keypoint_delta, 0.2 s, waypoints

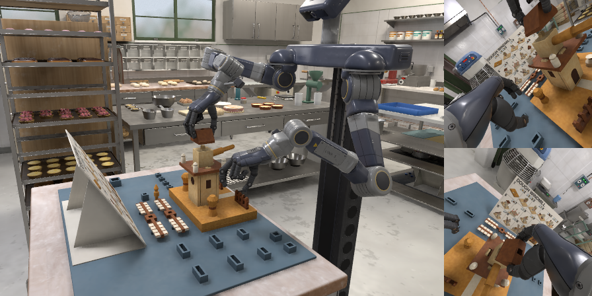R -62 270 1088, 0 100 0, -87 0 -48, 53, tips 15 13 125, 24 80 126, 7 81 125, -10 43 56, -22 41 51. L 45 389 934, -31 95 -1, 95 31 5, 48, tips 15 -15 124, 24 -78 125, 6 -78 125, -10 -40 66, -21 -39 60. Base. Camera 1448, 0 28 96, 100 -1 0

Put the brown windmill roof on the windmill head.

R503507492486501491513501506t501519498i499491499m500491498r500500500l501499501 L500499500496500500504502501t500500500i500500500r500500500l500499499 B500501500
